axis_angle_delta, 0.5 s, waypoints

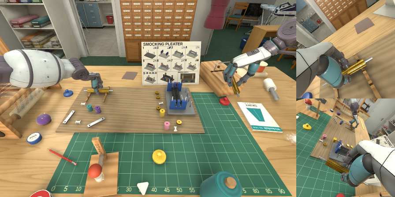R 728 -418 217, 0 0 -100, 26 97 0, 16, tips 22 41 153, 34 77 154, 9 77 154. L 904 335 34, 0 0 -100, -100 0 0, 16, tips 21 -40 153, 34 -76 154, 8 -77 154. Base. Head 0 41. Camera 194 0 583, 75 0 -66, 0 -100 0

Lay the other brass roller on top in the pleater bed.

right position: 0.0 0.0 0.1; gripper: 0.1; thumb: 0.3 2.6 -1.0; index: -0.2 -1.4 -0.5; middle: -0.1 -1.2 -0.6
left position: -0.2 -1.6 6.1; rotation: 0.17 0.17 -0.97 2.9; gripper: 0.1; thumb: 0.3 -2.8 -1.1; index: -0.2 1.3 -0.4; middle: -0.1 1.3 -0.6
base: 0.0 0.0 0.0
head: 0.0 0.1
